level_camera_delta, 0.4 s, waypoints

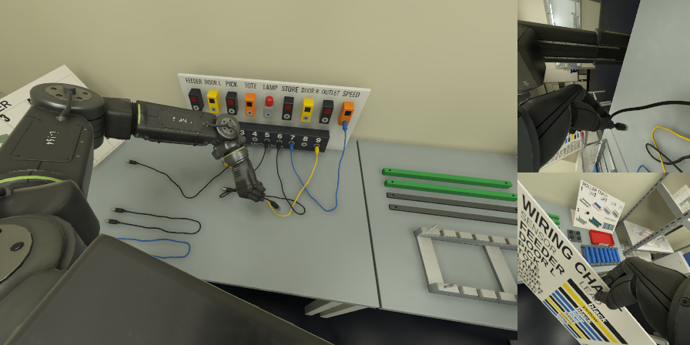R 759 260 -139, -16 98 -10, 80 19 56, 0, tips 12 34 104, 17 44 105, 3 42 104, -11 40 102, -23 41 92. L 6 544 308, 66 74 -7, 11 0 99, 0, tips 13 -33 106, 15 -45 106, 5 -38 56, -9 -35 50, -18 -34 45. Base. Head 23 54. Camera 1533, 0 81 58, 100 0 0

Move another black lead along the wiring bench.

R499499500500500500500t502530484i499480489m501495497r501496498l500500500 L535565396498496492500t500487496i501511496m500500500r500500500l500500500 B500500500
